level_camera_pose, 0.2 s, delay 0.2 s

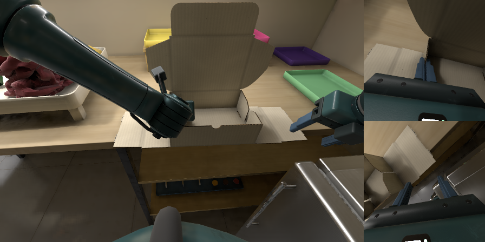R 304 274 260, -5 90 44, 89 24 -38, 66. L -34 294 380, -6 57 82, 100 0 8, 2. Base. Head -4 42. Camera 343, 0 67 74, 100 0 0
R576569315495590544589524462066 L492573345494557582600500508002 B500500500 E500500

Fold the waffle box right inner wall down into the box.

R578570315496588547592522467066 L492574345494556582600500508000
